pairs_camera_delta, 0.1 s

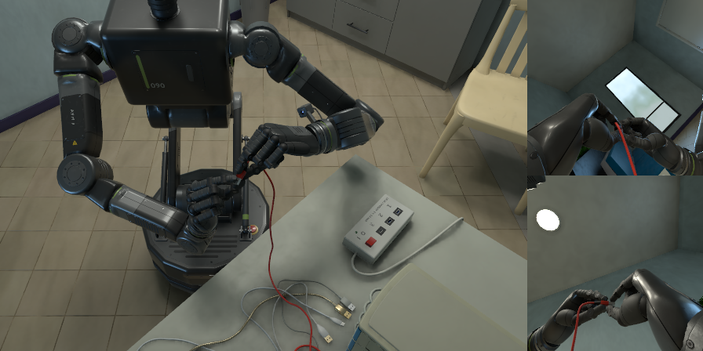R -53 13 717, 81 -39 -45, -57 -29 -77, 0, tips 15 37 124, 17 57 125, 7 44 67, -10 42 60, -22 41 54. L -36 -10 718, -71 70 7, 51 45 73, 0, tips 14 -37 124, 16 -54 126, 6 -43 69, -10 -40 61, -21 -39 55. Camera 826, 0 -65 -76

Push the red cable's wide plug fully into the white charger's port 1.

R: position x=+0 y=+0 z=+0 rotation rx=-0.2 ry=+0.1 rz=+0.0 grip=+14 thumb thumb_x=+0 thumb_y=-14 thumb_z=-1 index index_x=-1 index_y=+11 index_z=+0 middle middle_x=+0 middle_y=+0 middle_z=+2 ring ring_x=+0 ring_y=-1 ring_z=+3 little little_x=+0 little_y=-1 little_z=+2 | L: position x=+0 y=+0 z=+0 thumb thumb_x=+4 thumb_y=-22 thumb_z=-9 index index_x=+4 index_y=+20 index_z=-10 middle middle_x=+0 middle_y=+0 middle_z=-2 ring ring_x=+0 ring_y=+0 ring_z=-2 little little_x=+0 little_y=+0 little_z=-2
